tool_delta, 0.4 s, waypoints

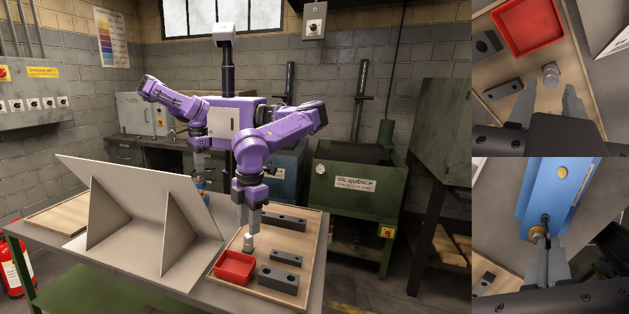R -132 305 825, 0 100 0, -46 0 89, 5. L 32 364 558, 0 100 0, -55 0 83, 37. Base. Camera 453, 0 30 95, 100 1 0

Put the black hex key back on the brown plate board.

R500495500500500519501 L500500500 B500500500
